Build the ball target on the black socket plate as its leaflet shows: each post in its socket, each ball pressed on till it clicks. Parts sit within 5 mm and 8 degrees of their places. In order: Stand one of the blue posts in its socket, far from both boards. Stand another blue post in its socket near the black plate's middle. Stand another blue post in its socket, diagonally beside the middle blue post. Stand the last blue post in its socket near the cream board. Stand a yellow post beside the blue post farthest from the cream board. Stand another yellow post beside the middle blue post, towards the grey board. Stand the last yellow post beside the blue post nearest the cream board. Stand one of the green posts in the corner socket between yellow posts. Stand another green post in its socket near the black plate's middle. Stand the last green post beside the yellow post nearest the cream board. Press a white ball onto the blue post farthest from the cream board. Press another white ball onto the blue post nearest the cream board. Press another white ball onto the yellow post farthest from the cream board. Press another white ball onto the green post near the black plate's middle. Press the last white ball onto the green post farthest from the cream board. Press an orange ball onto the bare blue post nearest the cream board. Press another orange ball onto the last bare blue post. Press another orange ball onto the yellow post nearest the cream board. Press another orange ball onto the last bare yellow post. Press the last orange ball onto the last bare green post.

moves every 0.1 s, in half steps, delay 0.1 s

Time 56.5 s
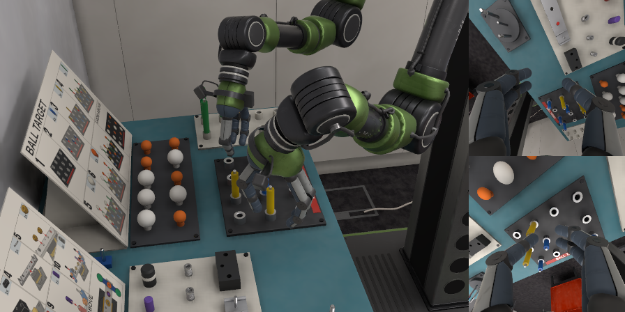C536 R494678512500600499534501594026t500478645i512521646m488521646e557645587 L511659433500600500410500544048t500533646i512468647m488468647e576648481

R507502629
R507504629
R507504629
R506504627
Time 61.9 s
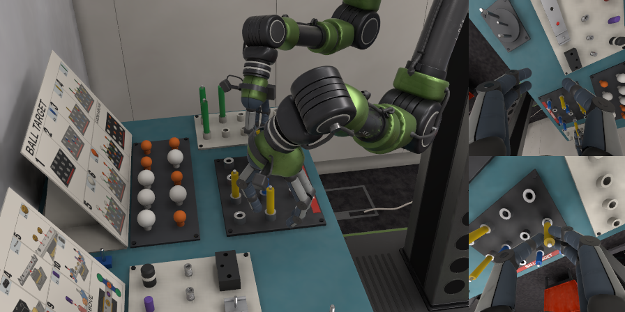C536 R506689533500600500534500594005t500489645i512511646m488511646e573656607 L511659433500600500410500544048t500533646i512468647m488468647e576648481

R497518500
R499512499
hold
hold
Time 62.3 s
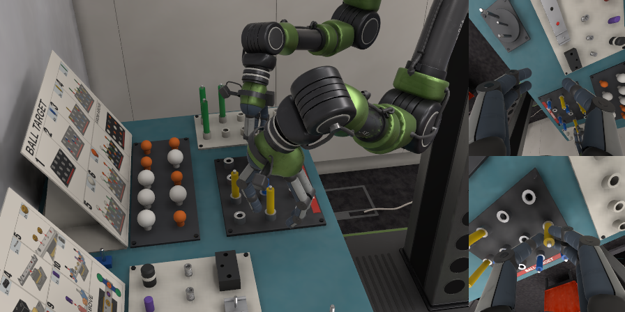C536 R505692533500600500534500594005t500489645i512511646m488511646e573656607 L511659433500600500410500544048t500533646i512468647m488468647e576648481

hold
R501502504t500505498i500497499m500495498
R503500503t500502500i500499500m500498500
Rt500499500i500501500m500501500
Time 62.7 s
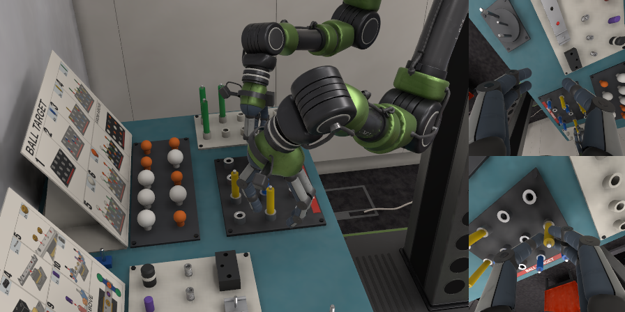C536 R505692532500600500534500594005t500489645i512511645m488511646e573656607 L511659433500600500410500544048t500533646i512468647m488468647e576648481

R503496503t500498500i500502500m500502500
R501480504t500497500i500503500m500503500
R498460507t500496500i500505500m500504500
R480444522t500491500i500509500m500508500
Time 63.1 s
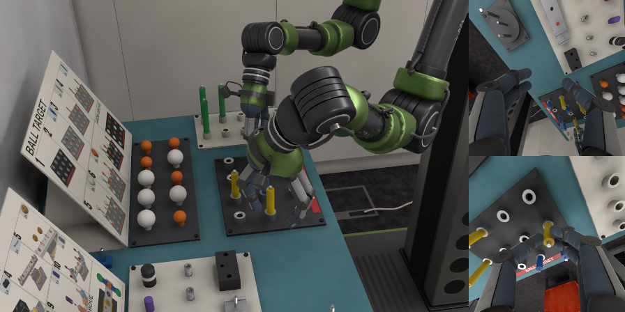C536 R505691533500600500534500594010t500486645i512513646m488513646e573656607 L511659433500600500410500544048t500533646i512468647m488468647e576648481

R460440544i500507500
R438448565
R423460579i500502501
R416468586
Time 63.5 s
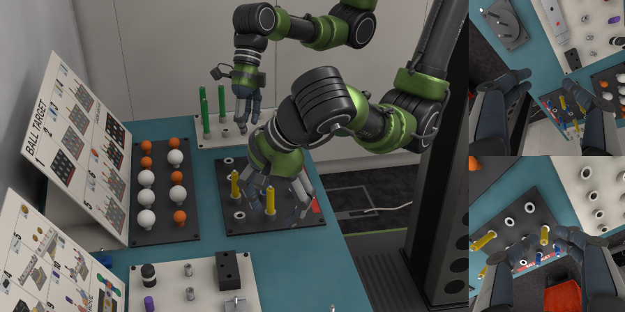C536 R499682539500600500534500594025t500478645i512520646m488520646e569655606 L511659433500600500410500544048t500533646i512468647m488468647e576648481

R416472589
R415472587
R421478585
R436508567
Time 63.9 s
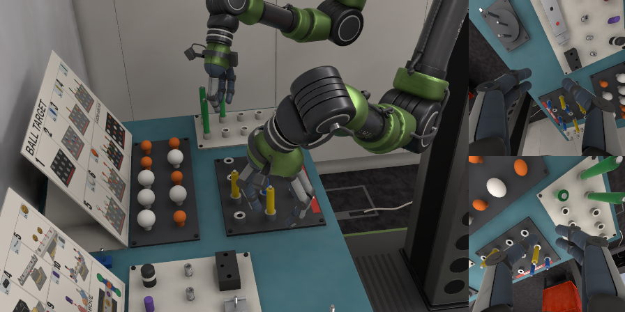C536 R484677554500600500534500594027t500477645i512522647m488521646e561653608 L511659433500600500410500544048t500533646i512468647m488468647e576648481

R460544544
R483558522
R496550510
R501530504
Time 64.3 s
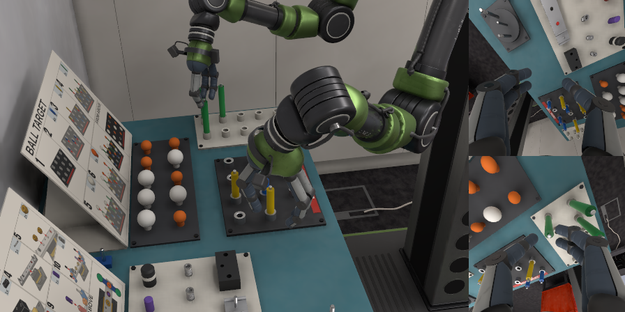C536 R475682563501600500534500594027t500477645i512522647m488521646e557652610 L511659433500600500410500544048t500533646i512468647m488468647e576648481

hold
hold
hold
R501500501t500503501i500496500m500497501
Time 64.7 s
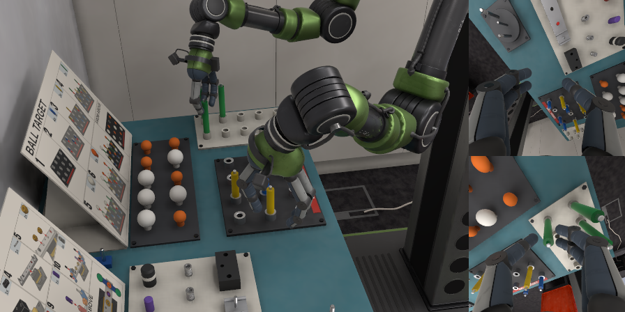C536 R475685563500600500534500594027t500477645i512522647m488521646e558652611 L511659433500600500410500544048t500533646i512468647m488468647e576648481

R501500499t500511501i500489500m500489501
R501502499t500502499i500497499m500498499
Rt500503500i500497500m500497500
R503502503t500502499i500499499m500498499
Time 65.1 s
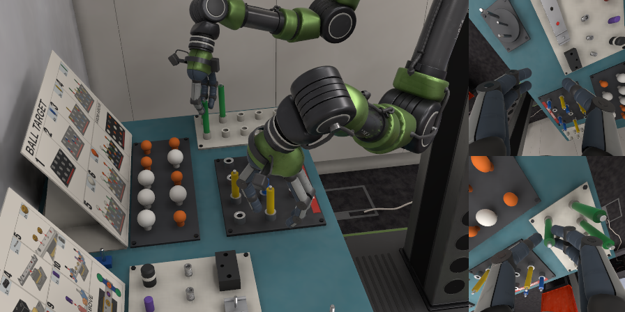C536 R474686563500600500534500594015t500483645i512515646m488515646e558652611 L511659433500600500410500544048t500533646i512468647m488468647e576648481

Rt500507498i500495499m500494499
Rt500503500i500497500m500497500
R501496501i500499500m500499500
R501492501t500501500i500499500m500499500
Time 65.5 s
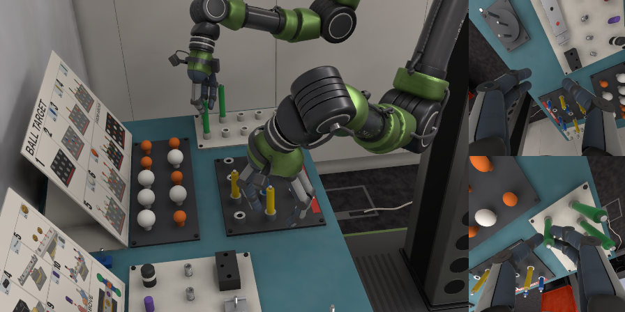C536 R475686563500600500534500594009t500486645i512513646m488513646e559652611 L511659433500600500410500544048t500533646i512468647m488468647e576648481

R501484501t500505497i500496498m500496498
R501470501t500508497i500495498m500494498
R501454499t500507497i500495498
R509440478i500495498m500494498
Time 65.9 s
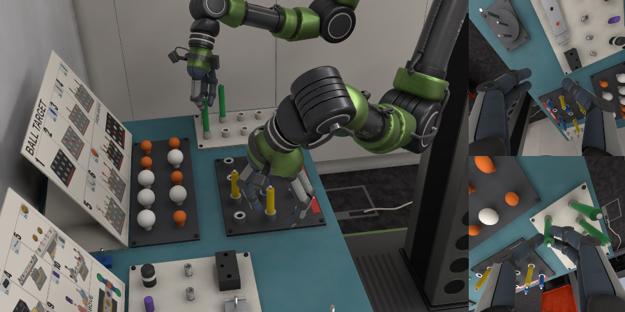C536 R475683563500600500534500594006t500488644i512512646m488512646e558652610 L511659433500600500410500544048t500533646i512468647m488468647e576648481

R515434449i500494498
R524444418
R530458396
R533470385
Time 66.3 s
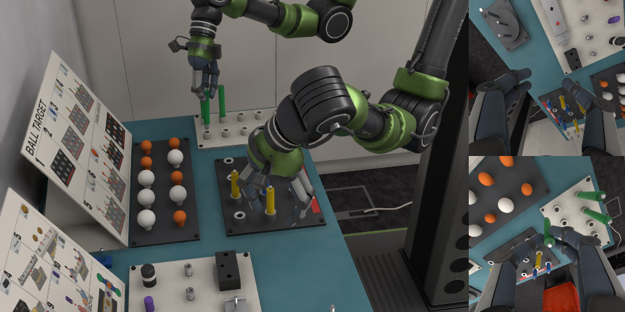C536 R477673553500600500534500594006t500489644i512511645m488511646e555650606 L511659433500600500410500544048t500533646i512468647m488468647e576648481

R533472382
R533472382
R533472382
R535472383
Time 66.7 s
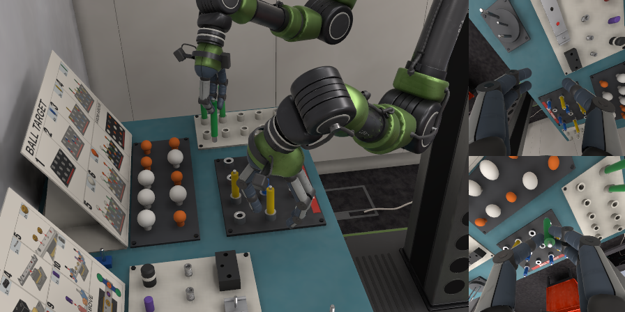C536 R483668531500600500534499594006t500489644i512511645m488511646e553646596 L511659433500600500410500544048t500533646i512468647m488468647e576648481

R535474383
R535474383
R533474382
R533474382
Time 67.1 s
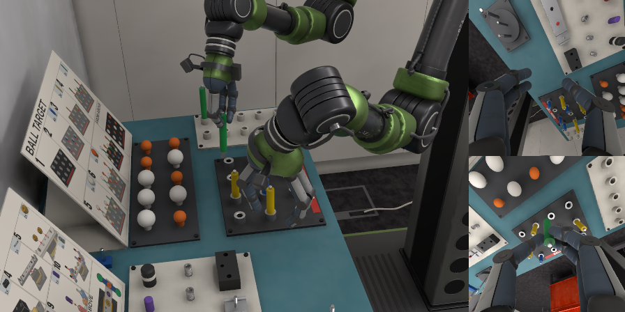C536 R488664510500600501534499594006t500489644i512511645m488511646e551640585 L511659433500600500410500544048t500533646i512468647m488468647e576648481

R533480382
R532508392
R529542406
R521574438
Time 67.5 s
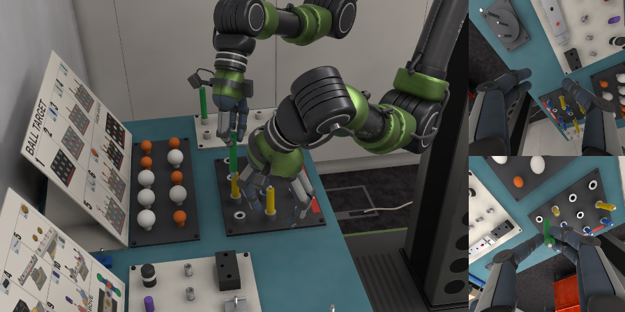C536 R494663488500600501534499594006t500489644i512511645m488511646e551632572 L511659433500600500410500544048t500533646i512468647m488468647e576648481

R512590469
R504582493
R503562503
R501532504
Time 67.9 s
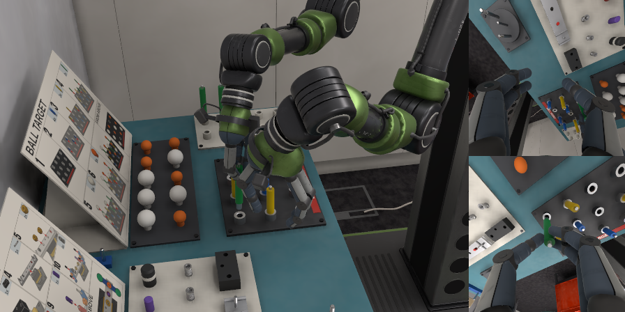C536 R496677482500600501534499594005t500489644i512511645m488511646e552630568 L511659433500600500410500544048t500533646i512468647m488468647e576648481

hold
Rt500505498m500493497
hold
hold
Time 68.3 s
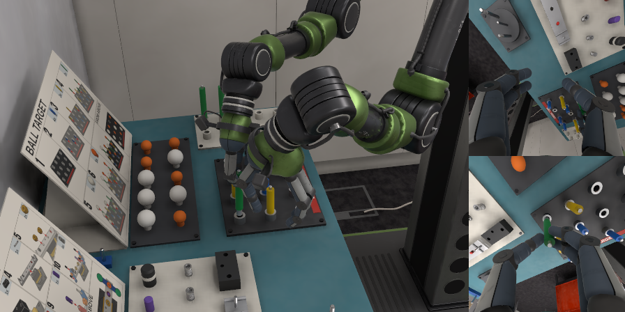C536 R496680482500600500534500594005t500489644i512511645m488511646e552630569 L511659433500600500410500544048t500533646i512468647m488468647e576648481

hold
R501496504
hold
R503500503
R503508503
R503516503
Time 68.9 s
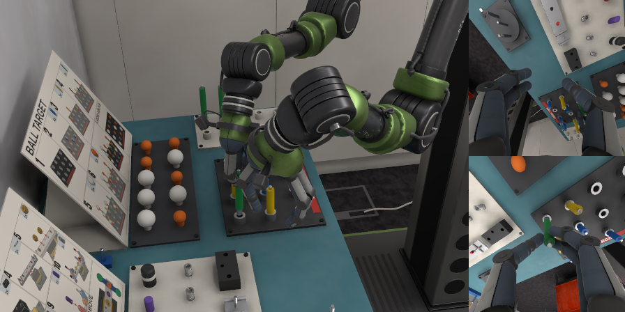C536 R496680482500600500534500594005t500489644i512511645m488511646e552631569 L511659433500600500410500544048t500533646i512468647m488468647e576648481

R500520500
R499522499
R497516497
R500512500
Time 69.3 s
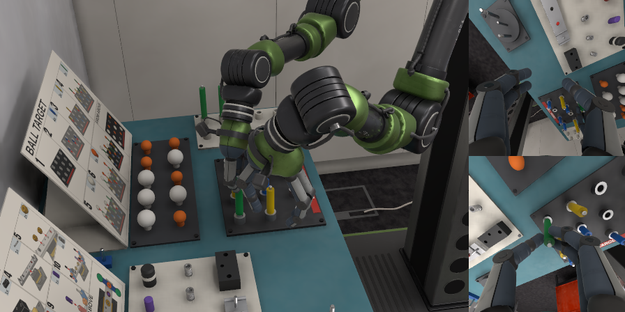C536 R495684482500600500534500594005t500488644i512511645m488511646e552630569 L511659433500600500410500544048t500533646i512468647m488468647e576648481

hold
hold
Rt500504499i500497499m500495498
R501498501t500501500i500499500m500498500
Rt500499500i500501500m500501500
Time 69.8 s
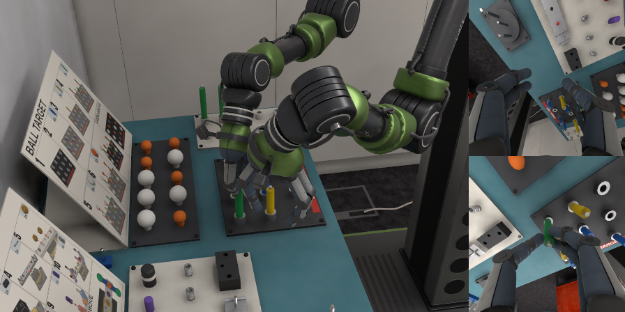C536 R495685482500600500534500594006t500488644i512511645m488511645e552630569 L511659433500600500410500544048t500533646i512468647m488468647e576648481

R503492503t500498500i500502500m500502500
R501476504t500497500i500504500m500504500
R503456509t500496500i500505500m500504500
R498438530t500493500i500507500m500507500
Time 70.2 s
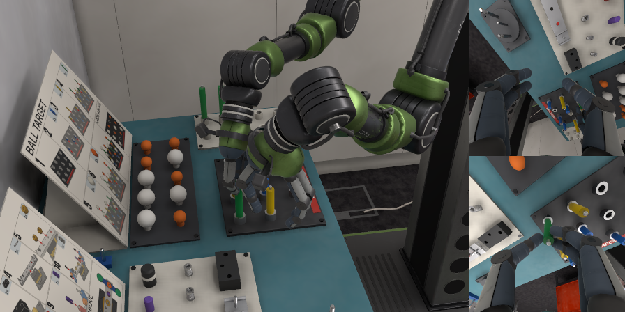C536 R495683482500600500534500594011t500485644i512514645m488514646e552630569 L511659433500600500410500544048t500533646i512468647m488468647e576648481

R496434559t500494501i500506501m500506501
R491450592t500495501i500505501m500505501
R491472614
R489488627m500502500
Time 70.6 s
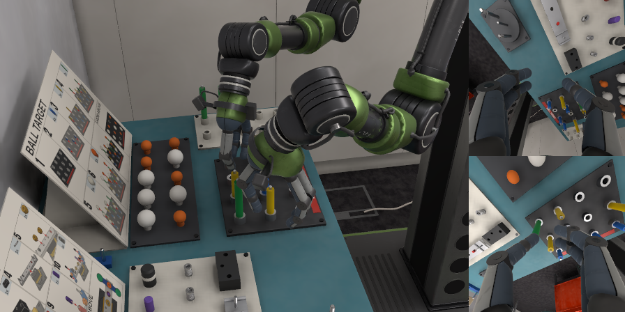C536 R494673492500600500534501594024t500479645i512520646m488520646e553635574 L511659433500600500410500544048t500533646i512468647m488468647e576648481

R488494631
R488496631
R488498631
R489496630
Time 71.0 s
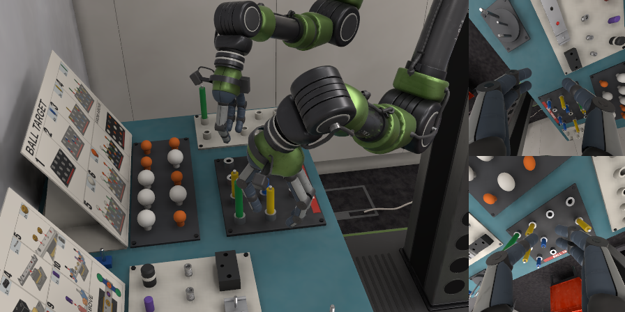C536 R491672515500600499534501594026t500478645i512521646m488521646e556644588 L511659433500600500410500544048t500533646i512468647m488468647e576648481

R488496631
R488496631
R488496631
R488496631
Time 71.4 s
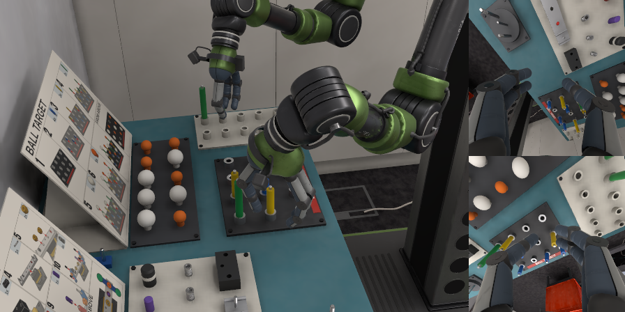C536 R489671538500600499534501594026t500478645i512521646m488522646e559650600 L511659433500600500410500544048t500533646i512468647m488468647e576648481

R488496631
R489496630
R488498628
R488504628
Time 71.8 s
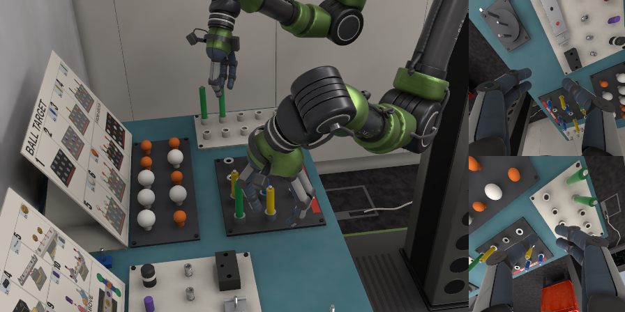C536 R487671562500600499534501594026t500478645i512521646m488522646e563653610 L511659433500600500410500544048t500533646i512468647m488468647e576648481

R488518620
R493546590
R496570554
R501572524
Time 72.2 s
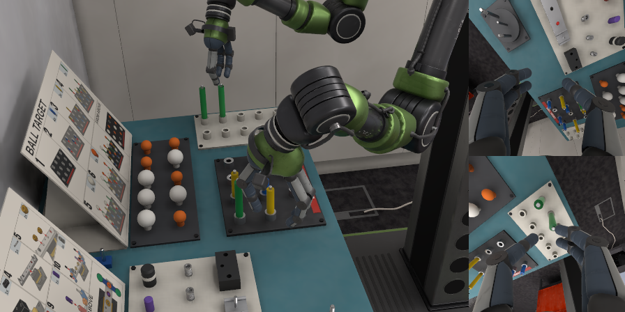C536 R484676581500600499534501594026t500478645i512521646m488522646e566655617 L511659433500600500410500544048t500533646i512468647m488468647e576648481

R500556508
R503532503
R501514501
hold
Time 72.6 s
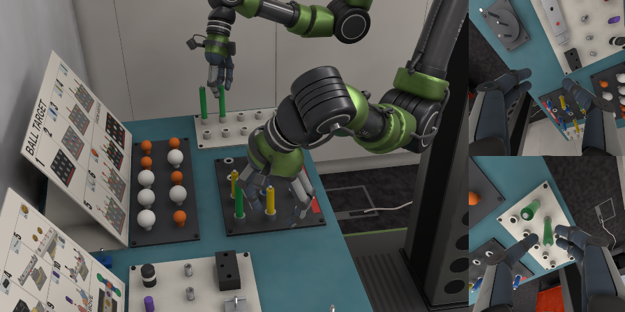C536 R484685582500600500534500594026t500478645i512521646m488522646e570656619 L511659433500600500410500544048t500533646i512468647m488468647e576648481

hold
hold
R503500500t500508500i500492500m500492500
R504500499t500501500i500499500m500499500
R504502499t500505498i500496499m500496499
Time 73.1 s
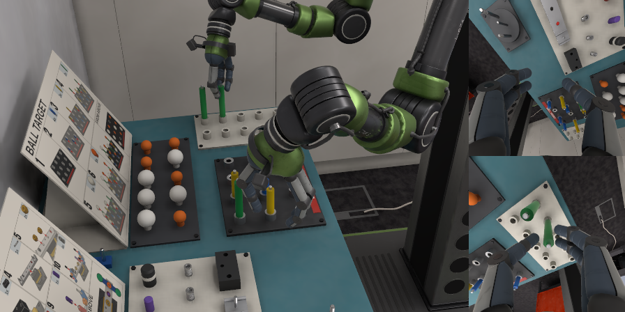C536 R484686582500600500534500594020t500481645i512518647m488519647e570656619 L511659433500600500410500544048t500533646i512468647m488468647e576648481

R503502500t500505500i500495500m500495500
Rt500504500i500496500m500496500
R501502501i500496501m500496501
Rt500503500i500496500m500496500
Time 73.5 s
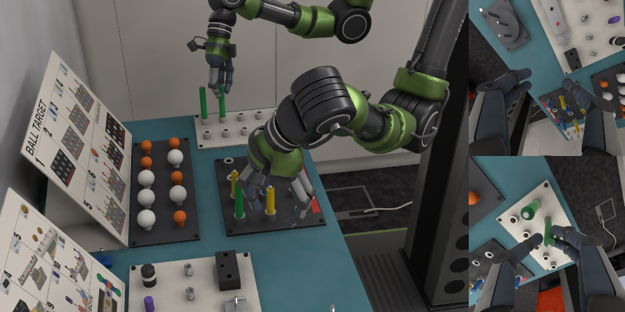C536 R484686582500600500534500594012t500485645i512514646m488515646e570657619 L511659433500600500410500544048t500533646i512468647m488468647e576648481

R503498503t500503499i500498499m500498499
R503492503t500502501i500498500m500497500
R503484503t500501499i500498499m500498499
R501470501t500505498i500495498m500495498
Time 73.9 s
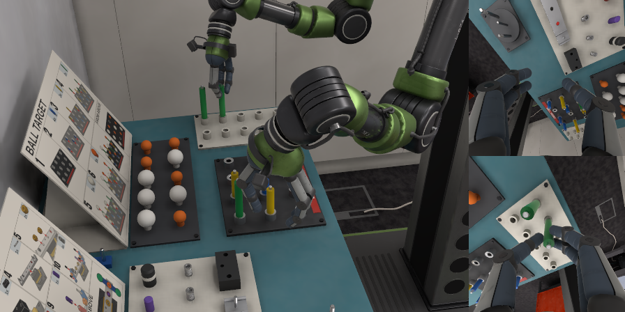C536 R485686582500600500534500594009t500487645i512512647m488513647e570657619 L511659433500600500410500544048t500533646i512468647m488468647e576648481

R503452500t500509496i500492497m500493497
R503428492
R510410479i500494498
R519412451m500493498
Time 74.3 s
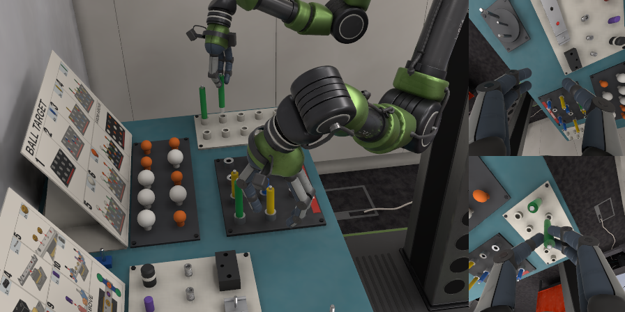C536 R485676581500600500534500594005t500488644i512510646m488511646e568656618 L511659433500600500410500544048t500533646i512468647m488468647e576648481

R530426424
R539452402
R543472389
R545486385
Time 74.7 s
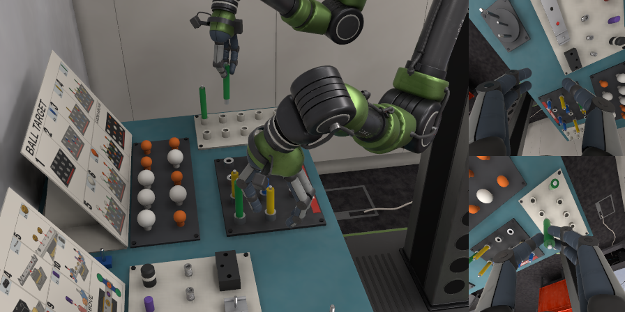C536 R490664567500600500534500594005t500488644i512510646m488511646e564654613 L511659433500600500410500544048t500533646i512468647m488468647e576648481

R545490385
R545490385
R545492385
R545492385
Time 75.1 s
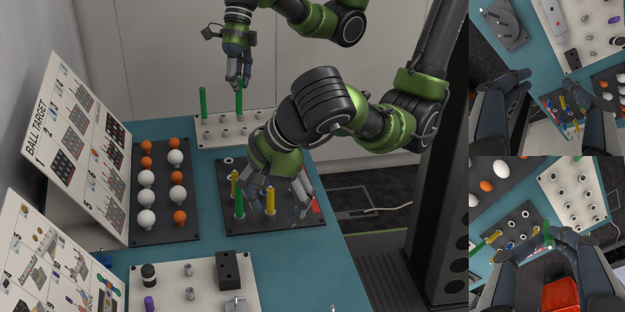C536 R497663546500600501534499594005t500488644i512510646m488511646e564653605 L511659433500600500410500544048t500533646i512468647m488468647e576648481

R545496385
R543514389
R539538402
R530566430
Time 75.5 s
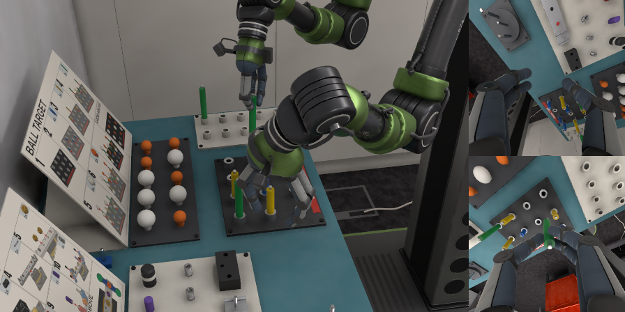C536 R505664525500600501534499594005t500488644i512510646m488511646e563650596 L511659433500600500410500544048t500533646i512468647m488468647e576648481

R519584459
R510580485
R503560497
R501532501
